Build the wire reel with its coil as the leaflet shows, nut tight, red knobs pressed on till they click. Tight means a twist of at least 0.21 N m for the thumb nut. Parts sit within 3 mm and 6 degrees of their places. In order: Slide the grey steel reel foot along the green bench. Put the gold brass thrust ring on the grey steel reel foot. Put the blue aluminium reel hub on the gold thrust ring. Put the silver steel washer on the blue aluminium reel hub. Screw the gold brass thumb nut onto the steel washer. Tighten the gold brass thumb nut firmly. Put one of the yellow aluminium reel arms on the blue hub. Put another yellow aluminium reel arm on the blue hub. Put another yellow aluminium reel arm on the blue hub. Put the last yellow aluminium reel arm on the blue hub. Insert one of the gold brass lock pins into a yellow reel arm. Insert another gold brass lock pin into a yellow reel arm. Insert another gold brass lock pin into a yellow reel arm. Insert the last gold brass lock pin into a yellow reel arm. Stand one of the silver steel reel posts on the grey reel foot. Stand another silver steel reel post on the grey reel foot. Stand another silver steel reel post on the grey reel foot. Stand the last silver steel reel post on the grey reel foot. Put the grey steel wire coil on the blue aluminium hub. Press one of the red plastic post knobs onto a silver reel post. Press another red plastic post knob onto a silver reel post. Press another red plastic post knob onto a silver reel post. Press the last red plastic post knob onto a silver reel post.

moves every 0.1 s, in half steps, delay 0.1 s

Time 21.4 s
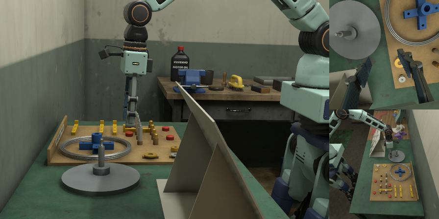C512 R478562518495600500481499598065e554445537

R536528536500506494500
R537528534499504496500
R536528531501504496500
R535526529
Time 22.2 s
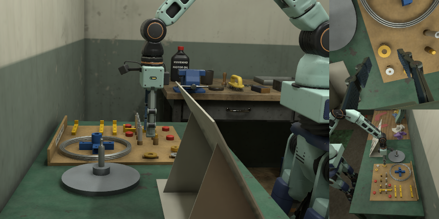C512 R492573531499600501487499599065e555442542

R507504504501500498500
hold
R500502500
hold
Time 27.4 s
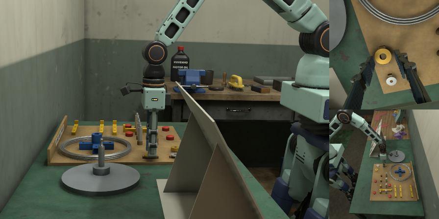C512 R493588531500600500487500599049e549450542

R501506498
R501508498
R500508500
R500508500
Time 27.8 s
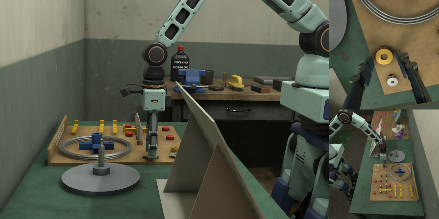C512 R493589530500600500487500599053e548451541

R500506500
R498504499
hold
hold
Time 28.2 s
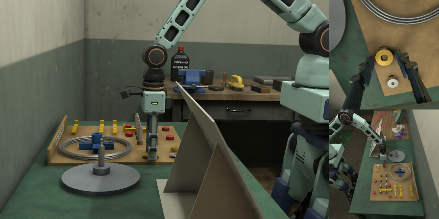C512 R493590530500600500487500599053e548451541

hold
R502500501500500500491
R499500502
hold
hold
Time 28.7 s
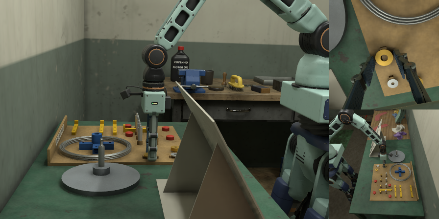C512 R493590530500600500487500599044e548451541

hold
R502500501500500500489
hold
R500500500
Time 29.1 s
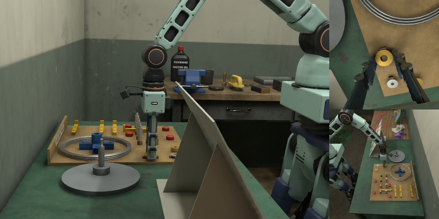C512 R493590530500600500487500599039e548452541

hold
R500500500500500500492
R500500500
hold
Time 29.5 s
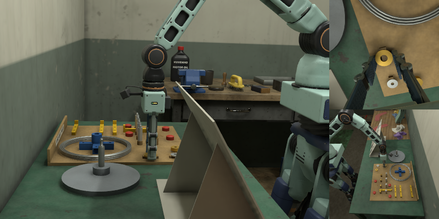C512 R493590530500600500487500599039e548451541

hold
R500494500
R500486500
R500476500
R500470500
R499462497501500498500
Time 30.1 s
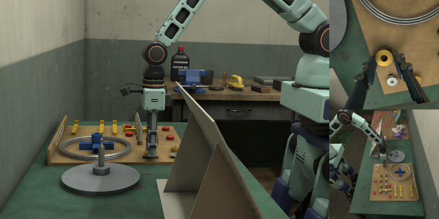C512 R493587530500600500487500599039e549450541

R496456492
R494452487
R491450482
R488452475
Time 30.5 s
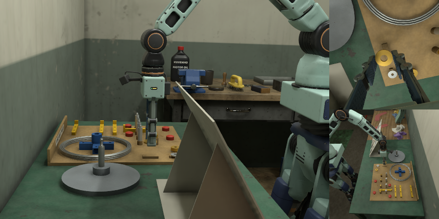C512 R492578529500600500487500599039e553445541

R481454468
R478458461
R476460458
R475464455
